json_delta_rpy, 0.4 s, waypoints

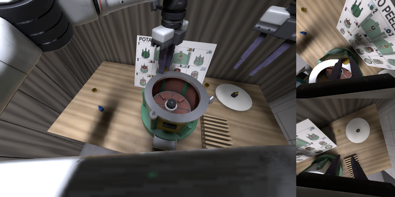R 427 -389 277, 0 0 -100, -73 -68 0, 44. L 493 -93 235, 0 0 -100, 67 -74 0, 28. Base. Head -3 56. Camera 141 -4 524, 56 -3 -83, -5 -100 0

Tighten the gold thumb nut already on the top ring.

{"right": {"position": {"x": 0.2, "y": 0.0, "z": 0.1}}, "left": {"position": {"x": 0.2, "y": -0.1, "z": 0.2}, "rotation": {"roll": 0.0, "pitch": 0.0, "yaw": -50.2}, "grip": 0.00}, "head": {"pan": 0.1, "tilt": 0.0}}
